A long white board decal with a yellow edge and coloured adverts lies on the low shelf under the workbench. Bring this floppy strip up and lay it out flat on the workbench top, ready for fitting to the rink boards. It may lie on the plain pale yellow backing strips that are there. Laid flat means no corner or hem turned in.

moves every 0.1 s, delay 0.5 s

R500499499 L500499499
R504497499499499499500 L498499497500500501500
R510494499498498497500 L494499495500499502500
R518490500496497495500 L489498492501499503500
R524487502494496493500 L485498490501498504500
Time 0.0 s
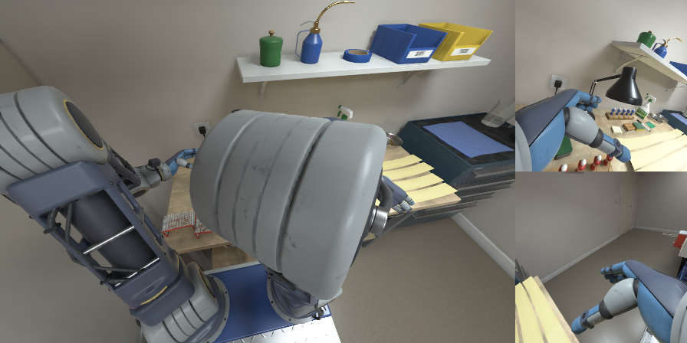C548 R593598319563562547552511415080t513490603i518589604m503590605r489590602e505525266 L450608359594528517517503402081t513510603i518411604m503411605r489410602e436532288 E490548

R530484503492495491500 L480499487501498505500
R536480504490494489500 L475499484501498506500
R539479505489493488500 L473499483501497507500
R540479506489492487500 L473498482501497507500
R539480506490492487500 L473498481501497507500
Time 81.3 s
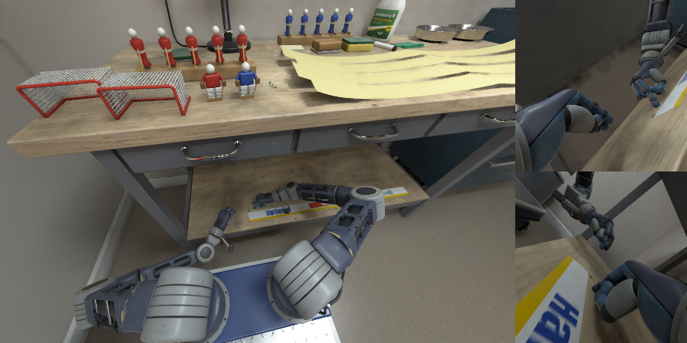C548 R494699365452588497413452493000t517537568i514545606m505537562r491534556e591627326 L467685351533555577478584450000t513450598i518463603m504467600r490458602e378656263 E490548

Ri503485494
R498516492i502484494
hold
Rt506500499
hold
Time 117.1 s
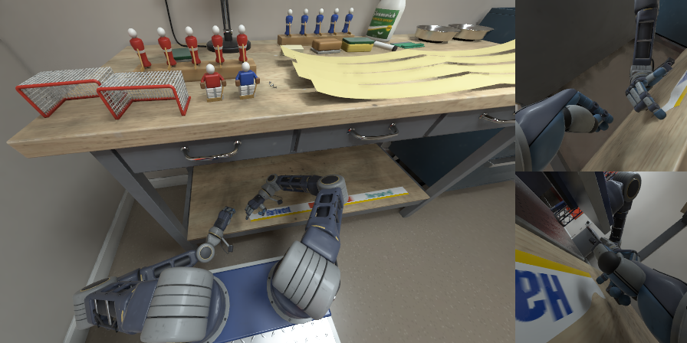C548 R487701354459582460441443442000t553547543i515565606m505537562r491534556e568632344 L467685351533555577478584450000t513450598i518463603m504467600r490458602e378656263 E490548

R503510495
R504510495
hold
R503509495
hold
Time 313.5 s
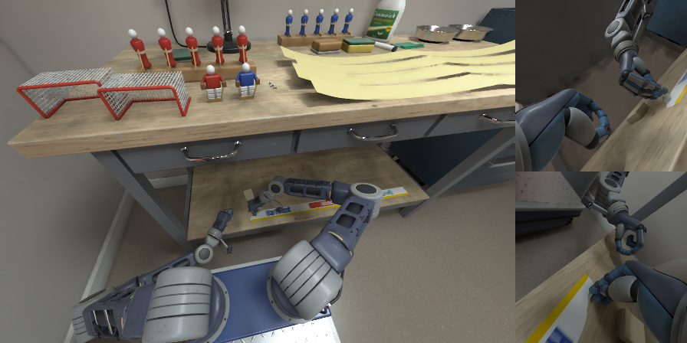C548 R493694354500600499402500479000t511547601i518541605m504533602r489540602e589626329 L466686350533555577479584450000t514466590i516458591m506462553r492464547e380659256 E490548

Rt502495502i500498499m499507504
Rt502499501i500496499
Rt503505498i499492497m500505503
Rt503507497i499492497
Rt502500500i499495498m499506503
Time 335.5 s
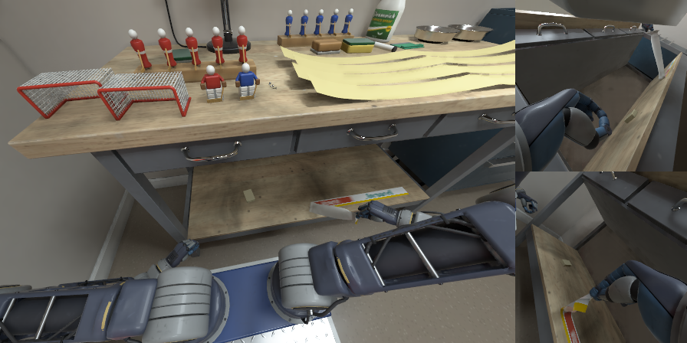C548 R589638321464588532437452561000t506539604i516534602m505539553r492536547e584543270 L434679309553558562462582456000t514466590i516458591m506462553r492464547e366601250 E490548

R527486498499511499500 L485496484499495501500
R525486498499511498500 L485496486498495501500
R522487498499509498500 L487496488498496501500
R519489498500508499500 L489497490499497501500
R514492499500506500500 L492498492
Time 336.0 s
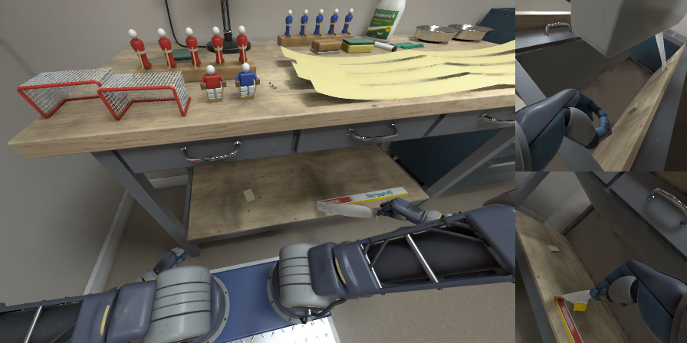C548 R604630320473589536449455573000t506539604i516534602m505539553r492536547e582541267 L426677301547561564464579450000t514466590i516458591m506462553r492464547e368594242 E490548

R510494499500504499500 L495498494500499501500
R505497500 L497498497
R502499500500501500500 L499499499
hold
R500499499
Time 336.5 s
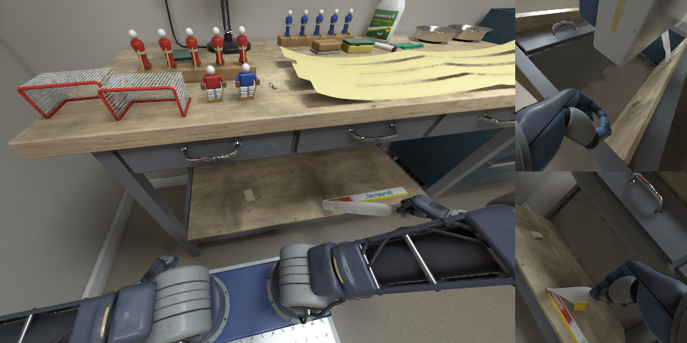C548 R616624319481590539461457581000t506539604i516534602m505539553r492536547e580540266 L419676294541564565466577446000t514466590i516458591m506462553r492464547e370589237 E490548

hold
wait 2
R504499500500501500500
R509498501501503500500
R516497502502505500500
R521497503502506500500
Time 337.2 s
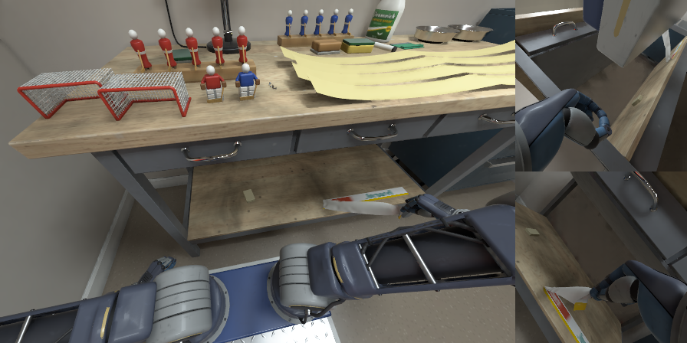C548 R617624319482590539462457582000t506539604i516534602m505539553r492536547e580540266 L418676294541564565466577446000t514466590i516458591m506462553r492464547e371588237 E490548

R526496505503508501500
R529496505503510501500e510510495
R531496505503510500500
R532495505504510500500
R532495506504510501500
R532496505504510501500
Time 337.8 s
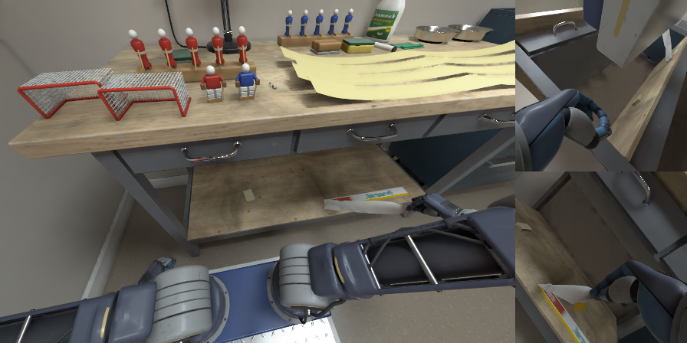C548 R624623321485589542468455584000t506539604i516534602m505539553r492536547e583542266 L418676294541564565466577446000t514466590i516458591m506462553r492464547e371588237 E490548

R532495505503510500500
R532495505503511500500
R532495506504511500500
R531496506504510500500e510512498
R527496505503508500500e509511498
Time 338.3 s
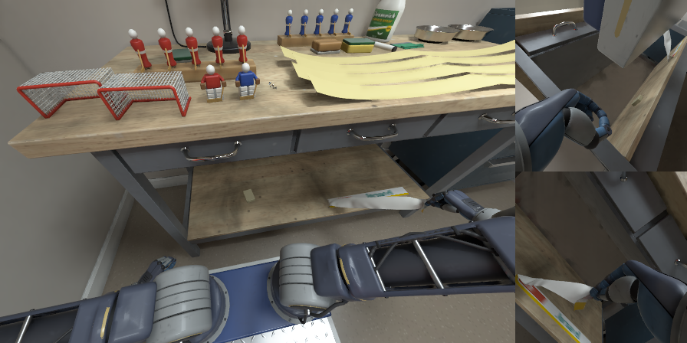C548 R641621324492586550485449585000t506539604i516534602m505539553r492536547e589548265 L418675294541564565466577446000t514466590i516458591m506462553r492464547e371588237 E490548

R523497503502507501500
R517498503502506501500
R512498502502505500500
hold
hold
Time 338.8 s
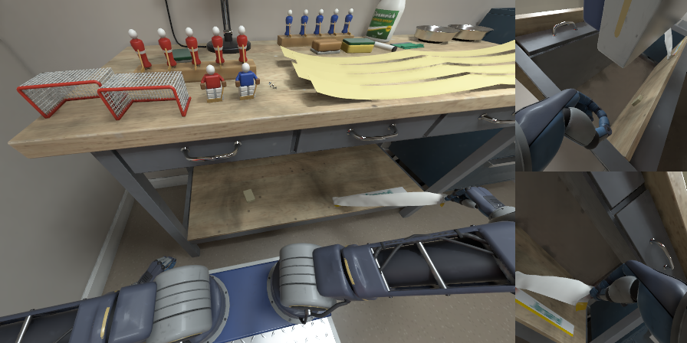C548 R659618328501583556500444583000t506539604i516534602m505539553r492536547e594554265 L418675294541564565466577446000t514466590i516458591m506462553r492464547e371588237 E490548

R500499500
hold
hold
hold
hold
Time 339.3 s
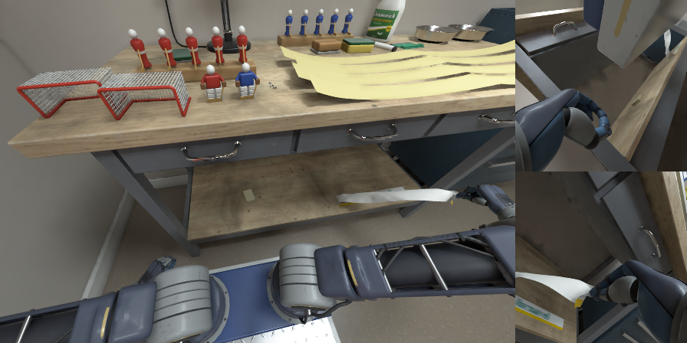C548 R665618329505582558507442581000t506539604i516534602m505539553r492536547e595556266 L418675294541564565466577446000t514466590i516458591m506462553r492464547e371588237 E490548

R500497499 L500497500
R500494499e500495499 L500494500e501494497
R500490499e501490499 L500490499e500491497
R500487500e501487500 L500487499e500488499
R500485500e501485500 L500485500e500485500
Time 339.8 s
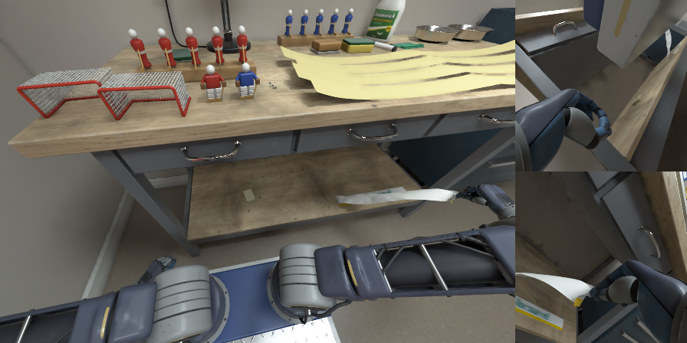C548 R665617329505582558507442581000t506540604i516534602m505539553r492536547e595556266 L418675294541564565466577446000t514466590i516458591m506462553r492464547e371588237 E490548

R500482500e500482500 L500481500e500482500
R500478499e500479500 L500478500e500478500
R500475499e499478501 L500476499e501476500
R500474500e498478501 L500474499e501474500
R500477500e499479500 L500477500e501477500
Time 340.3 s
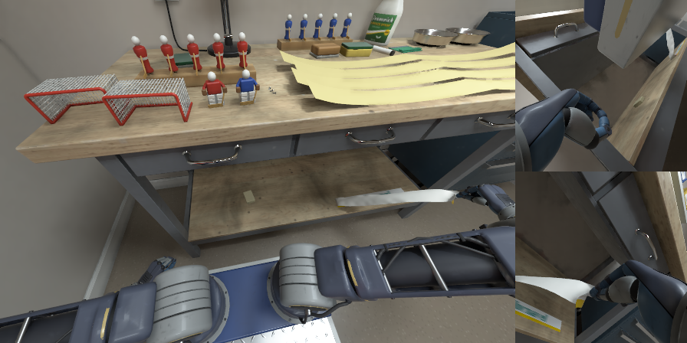C547 R669617339504582558506442581000t506540604i516534602m505539553r492536547e600555275 L422675302540564566466577446000t514466590i516458591m506462553r492464547e376587244 E490548

R500479499e500480500 L500480500e500481500
R500480499e501481500 L500481500e500481500
R500479500e500480500 L500480499e500480500
R500479500e500480500 L500479500e500480500
R500480499e501480500 L500480500e500481500
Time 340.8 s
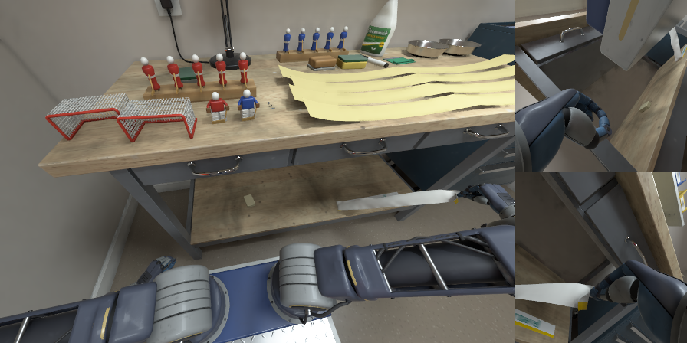C548 R670617332504582558506442581000t506540604i516534602m505539553r492536547e600555268 L423674295540564566466577446000t514466590i516458591m506462553r492464547e377586237 E490548

R500479499e501480500 L500480500e500480500
R500480499e501480500 L500480499e500480500
R500479500e500480500 L500479499e500479500
R500479500e500480500 L500479500e500479500
R500479499e500480500 L500480500e500480500
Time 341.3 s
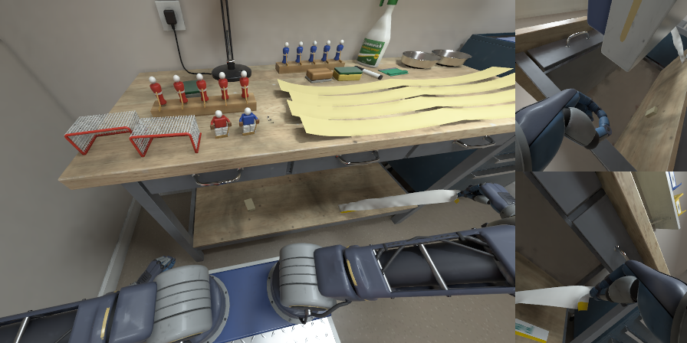C548 R670619335504582558507442581000t506540604i516534602m505539553r492536547e600557271 L423677298540564566466577446000t514466590i516458591m506462553r492464547e377588240 E490548

R500480499e500480500 L500480500e500480500
R500480499e500480500 L500480499e500480500
R500479500e500480500 L500480499e500480500
R500479500e500480500 L500480500e500480500
R501479499e500480500 L500480500e500480500
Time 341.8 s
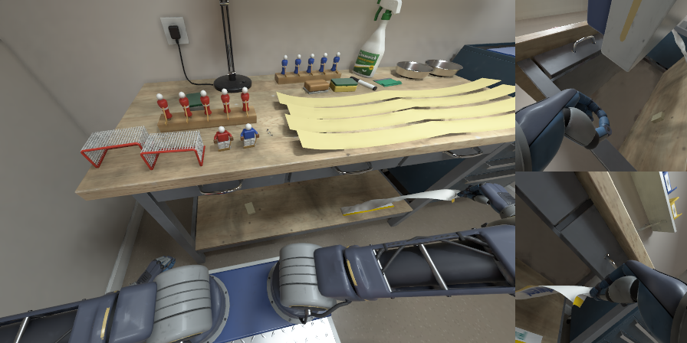C548 R670616332504582558506442581000t506540604i516534602m505539553r492536547e600554268 L423673295540564566466577446000t514466590i516458591m506462553r492464547e377585236 E490548

R501480499e501480500 L500479500e500480500
R500478499e500479500 L500478499e500478500
R500478499e500479500 L500478499e500478500
R500478499e500479500 L500479500e500479500
R500480500e500480500 L500480500e500480500
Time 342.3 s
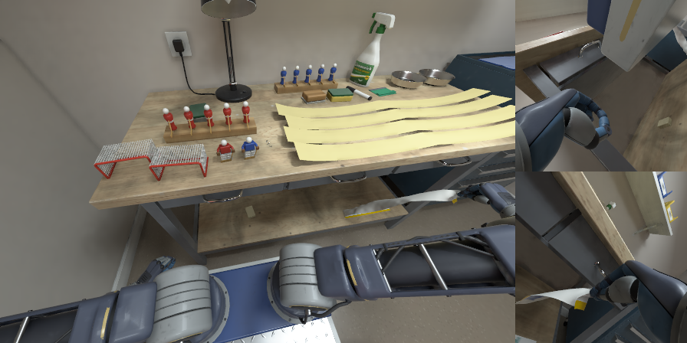C548 R669614334504582558506442581000t506540604i516534602m505539553r492536547e599553270 L422672297540564566466577446000t514466590i516458591m506462553r492464547e376584238 E490548

R500480500e500480500 L500481499e500481500
R500478499e500479500 L500479499e500479500
R500477499e500478499 L500477500e500477500
R500477499e500478499 L500477500e500477500
R500478499e500479500 L500478500e500478500
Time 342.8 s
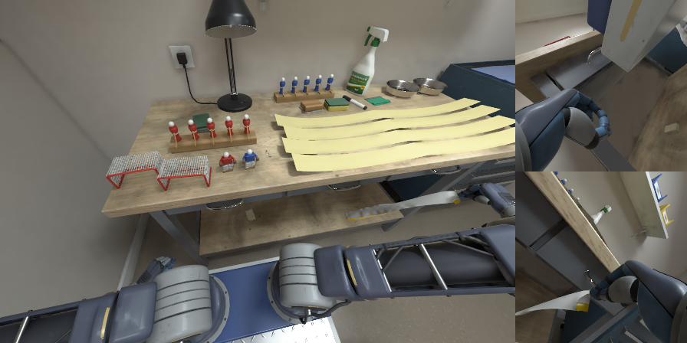C548 R666617330505582558508442581000t506540604i516534602m505539553r492536547e595556267 L418674296541564565465577446000t514466590i516458591m506462553r492464547e371587238 E490548

R500480499e500480500 L500480499e500480500
R500480500e500480500 L500480499e500481500
R500478500e500479500 L500479499e500479500
R500478499e500479500 L500479500e500479500
R500479499e500479500 L500479500e500480500
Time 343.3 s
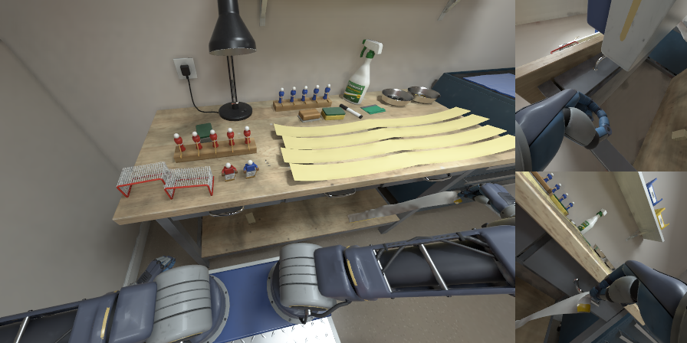C548 R666614333505582558507442581000t506540604i516534602m505539553r492536547e595553270 L418672299541564565465577446000t514466590i516458591m506462553r492464547e371584241 E490548

R500478499e500479500 L500479500e500479500
R500478499e500479500 L500478499e500479500
R500478499e500479500 L500478499e500478500
R500478499e500479500 L500479499e500479500
R500480499e500480500 L500480500e500481500
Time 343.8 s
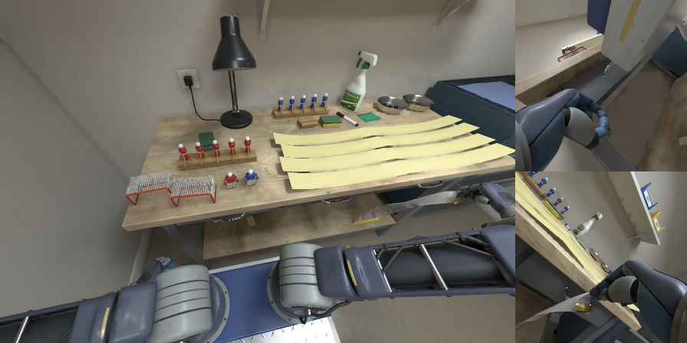C548 R669615333504582558506442581000t506540604i516534602m505539553r492536547e600553268 L423673293539564566467577445000t514466590i516458591m506462553r492464547e377584234 E490548

R500482499e501481500 L500483500e499483499
R500486500e502483499 L500486499e498487499
R500489500e502487499 L500489499e499490500
R500493499e500493500 L500493500
R500496499e499497500 L500496500
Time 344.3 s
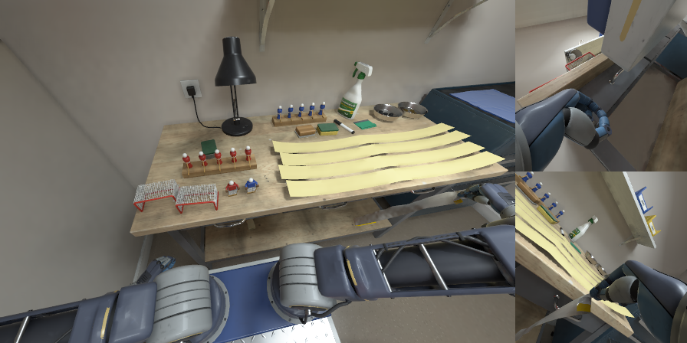C548 R669615333504582558507442581000t506540604i516534602m505539553r492536547e599553269 L422672296540564566466577446000t514466590i516458591m506462553r492464547e376584238 E490548

hold
hold
hold
hold
hold
